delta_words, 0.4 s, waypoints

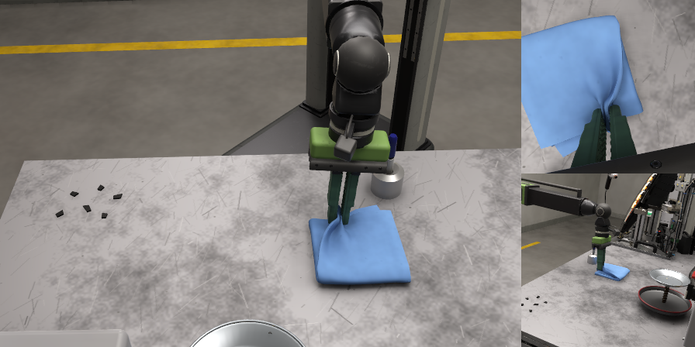R 96 725 685, -8 99 -13, -100 -8 3, 8. Camera 756, -2 68 73, 100 4 0

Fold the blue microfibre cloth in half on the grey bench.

R left 3 up 25 near 1 tipnear 19 ccw 1 tipright 2 close 3
